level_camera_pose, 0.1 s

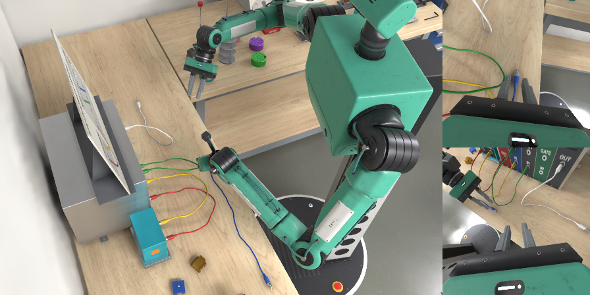R -55 1149 1139, -24 78 -58, -92 1 39, 25. L -3 1283 945, -27 76 59, 91 0 42, 25. Base. Camera 1327, 3 79 61, 100 -4 0
R486787535476578442408501539025 L499821486473576559591500542025 B500500500

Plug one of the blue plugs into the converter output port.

L499822487
